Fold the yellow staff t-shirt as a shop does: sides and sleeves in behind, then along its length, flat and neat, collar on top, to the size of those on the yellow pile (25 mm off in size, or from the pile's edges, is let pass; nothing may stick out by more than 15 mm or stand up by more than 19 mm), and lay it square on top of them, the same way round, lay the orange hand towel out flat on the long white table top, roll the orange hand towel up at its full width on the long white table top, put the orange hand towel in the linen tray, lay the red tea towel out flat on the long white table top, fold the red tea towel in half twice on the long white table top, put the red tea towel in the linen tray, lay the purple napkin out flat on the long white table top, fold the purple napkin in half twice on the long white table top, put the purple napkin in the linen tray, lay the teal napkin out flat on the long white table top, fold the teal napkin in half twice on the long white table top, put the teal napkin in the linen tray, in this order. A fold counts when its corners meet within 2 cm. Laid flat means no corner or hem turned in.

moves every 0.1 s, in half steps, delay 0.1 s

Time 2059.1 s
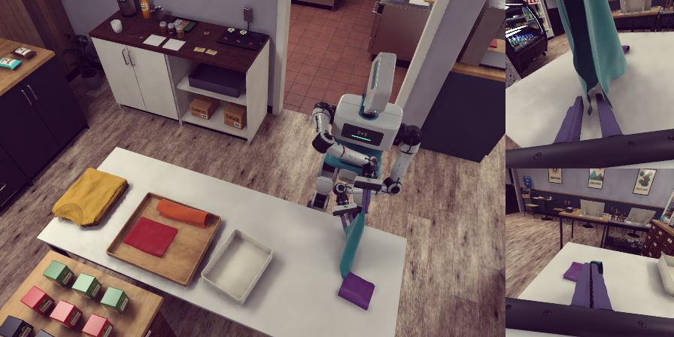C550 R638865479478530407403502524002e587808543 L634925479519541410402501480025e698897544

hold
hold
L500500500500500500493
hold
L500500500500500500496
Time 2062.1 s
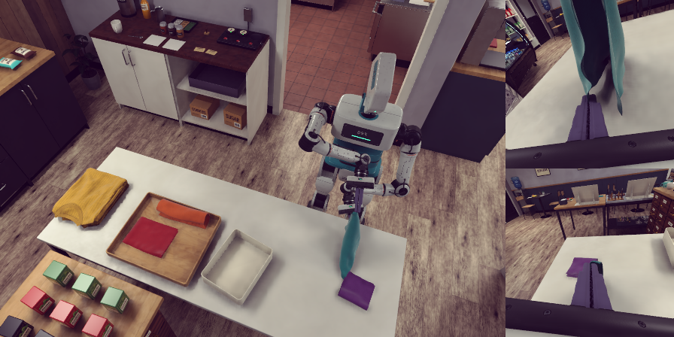C550 R627864478483544412410529531002e567810548 L639922478510545411403523501002e709896539

R466498497508506472500 L514488496506518480500
R464500493508506472500 L510484494508518480500
R462498489508506472500 L506478492508516480500
R464498487507506470500 L504476490508516482500
R464500487507506470500e451510535 L504474492508518482500e515482468
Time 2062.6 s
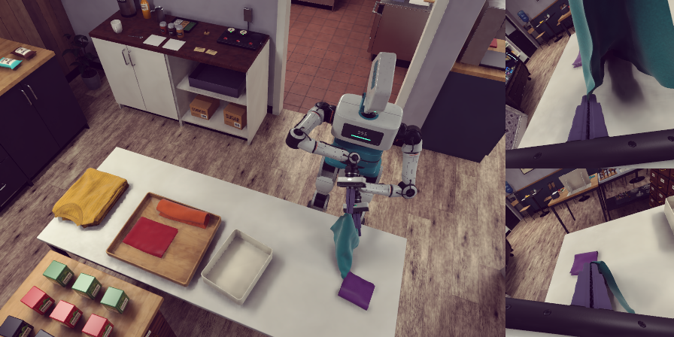C550 R617864476492553416423550539002e552813556 L642917477503549413410540519002e715892533

R464500487508506472500 L506474492508518480500
R464496487508506472500 L504476492508518480500
R462498489508506472500 L504476492508518480500
R464498489508506472500 L504476492508518480500
R466500483508506472500 L502474488508518480500
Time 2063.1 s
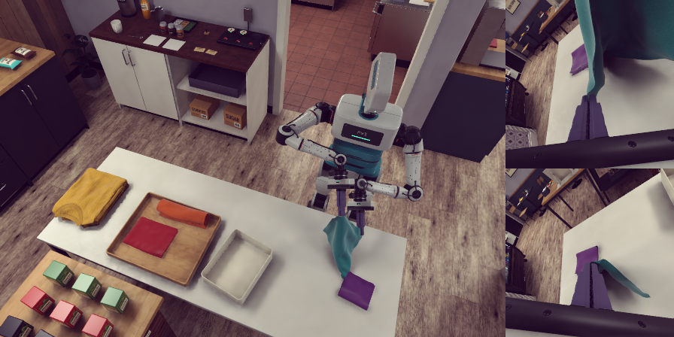C550 R607863473503560420441565548002e541817566 L643911475498556417424554537002e719887525

R470502479508506472500 L500470482506518482500
R470502477508506472500 L498470480508518480500
R470500479508506472500e480508522 L496470482508518480500
R468500479505506470500e482508522 L496468482508518480500
R468500479505506470500 L496470484508518482500
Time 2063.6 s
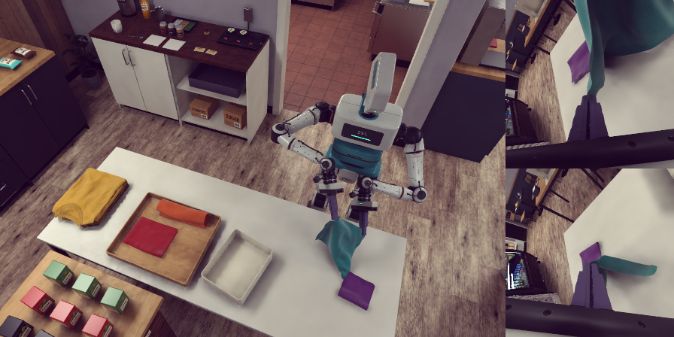C550 R599863467515563424464575556002e535820572 L643902470495562422444563553002e719880517

R468500477508506472500 L498470482508518482500
R470500477508506472500 L498470480506518480500
R476502476508506472500 L496474478508518480500
R478502472508506472500 L492474472508518480500
R478500470508506472500 L492474470508518482500
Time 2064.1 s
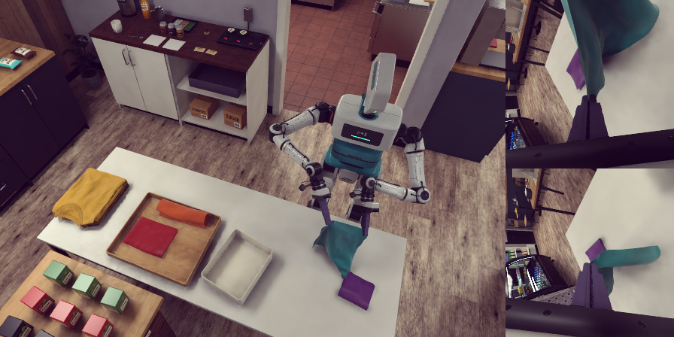C550 R591864460528563428488577563002e533824574 L642894464494568427466567566002e717873510

R480500470506506472500 L492474470508518482500
R480500470506506472500 L492474470506518480500
R480500470507506470500 L492474470506518480500
R480502470507506470500 L494474472508518482500
R480502472506506474500 L494476474508518484500
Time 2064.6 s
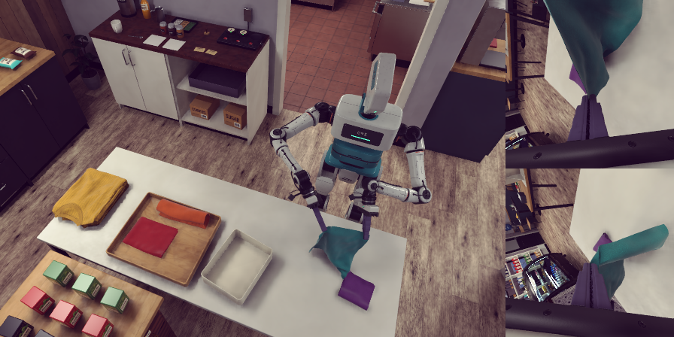C550 R585864452542558430513572568002e536831571 L640887456495574433491567574002e713863504

R488500482504504484500 L496486484504512490500
hold
hold
hold
hold
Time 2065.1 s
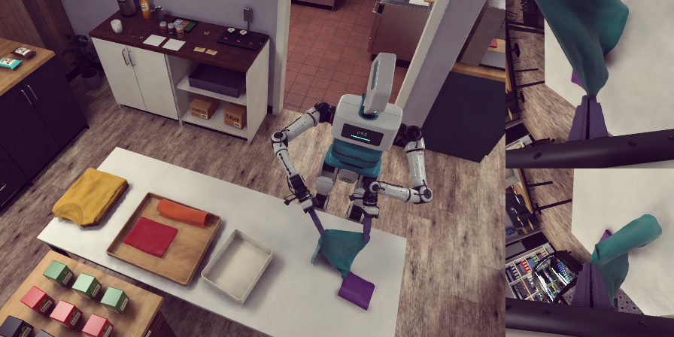C550 R584864449545556430519570569002e537833570 L639885454495575434498566575002e712861502

R498500500
hold
hold
hold
L500500500500500498500
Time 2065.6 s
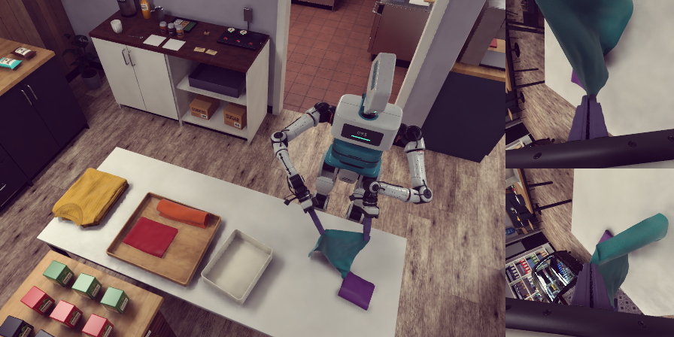C550 R584864449545556431519570569002e537833570 L639885454495575434498566575002e712861502

hold
hold
hold
hold
hold
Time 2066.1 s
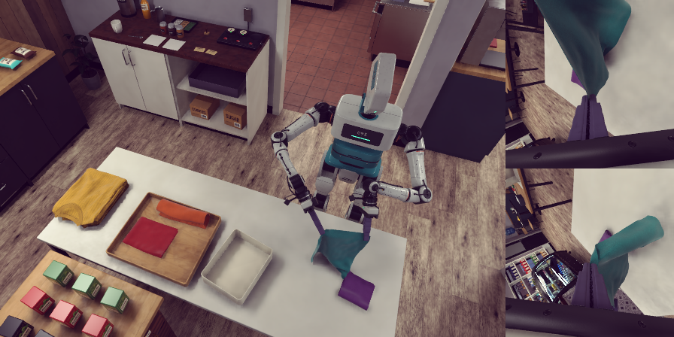C550 R584864449545556431519570569002e537833570 L639885454495575434498566575002e712861502

hold
hold
L502500500
hold
hold
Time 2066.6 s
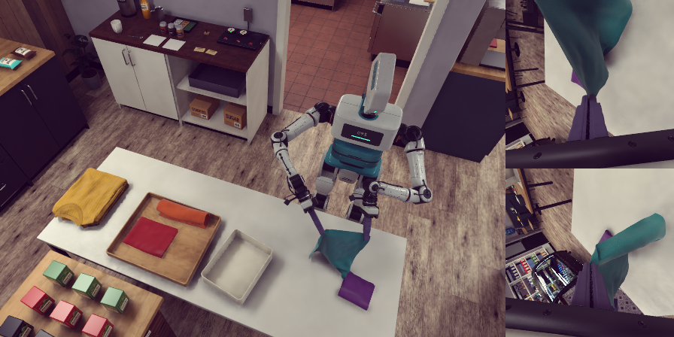C550 R584864449545556431519570569002e537833570 L639885454495575434498566575002e712861502

hold
hold
hold
hold
hold
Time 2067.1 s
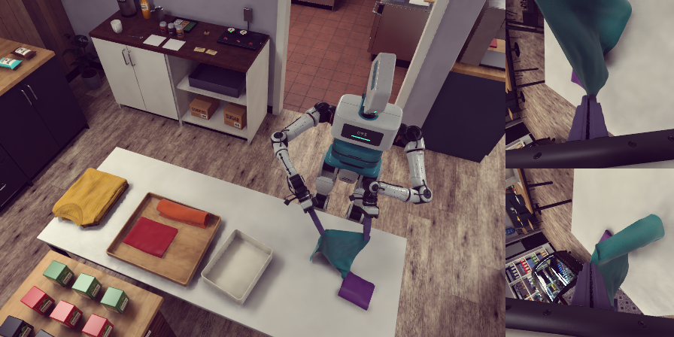C550 R584864449545556431519570569002e537833570 L639885454495575434498566575002e712861502

hold
hold
R501514534502500506500e480488524 L504512520
R505530566504498512500e465486547 L511524538498502498500
R505536580504496512500e465492553 L513528546496504498500e524516512
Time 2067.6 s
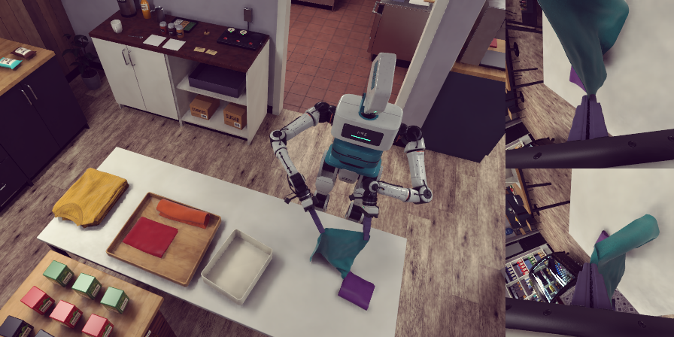C550 R584867456542559431516570570002e533831575 L640888458495575434499566575002e713863504

R505540578506494512500 L513528542496504500500e522516512
R505544570506494512500 L511530534496504500500e518516512
R509550564504496512500 L508534530498502498500
R511550560504496512500 L508532528498502498500
R511550558506496512500 L508534528498504498500
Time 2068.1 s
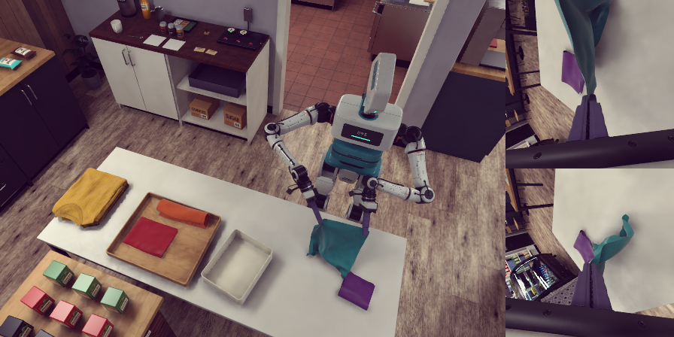C550 R586879475538566435505569573002e527832586 L643896468494573431502569573002e719868507

R511550558506496510500 L506532526
R511554558504496510500e490502524 L506534526498502498500
R513564558504496514500 L506544528496504498500
R515576558508494516500 L508552530496506500500
R515582560508494516500 L510556530496504500500
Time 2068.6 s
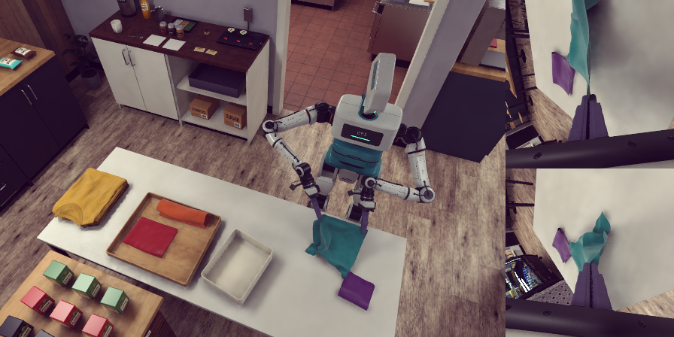C550 R590896491532574440494565576002e525835592 L645907475492570430505571570002e723873511

R513582558506494516500 L508556530496504498500
R511574548506494516500 L504548526496504498500
R509564536506496514500 L504540518496504498500
R508558528506496514500e510518488 L504536514498504498500
R508556526504496514500e510518486 L504536512498504500500
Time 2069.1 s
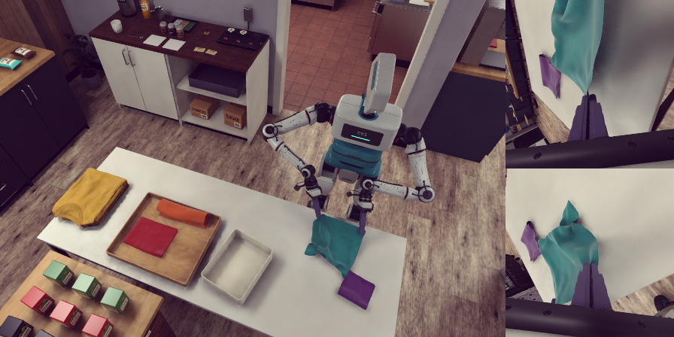C550 R593916503524581446481558579002e526842592 L647920481491568427509573567002e727877517

R506544518504496512500 L502528508498504500500
R504530508504498508500 L502522506
R502522504502498506500 L502518504498502500500
R500522504502498506500 L502516504
R500512502 L500510502
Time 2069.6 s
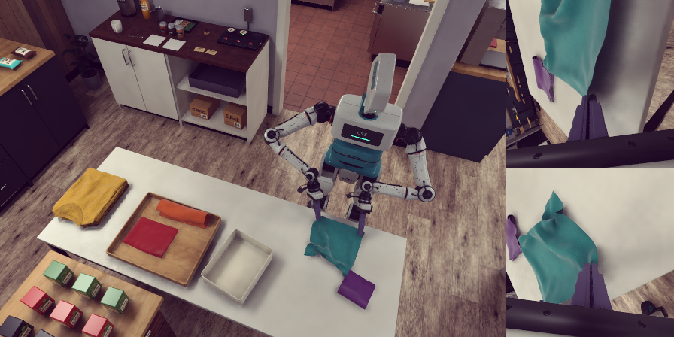C550 R594925506518584449475555580002e528846589 L648926483489566426510575566002e729879519

hold
hold
hold
R500508500510500504500 L500500500504500498500
R500516498522500508500 L500502500506500498500
R500516496526500510500 L500506500508500500500
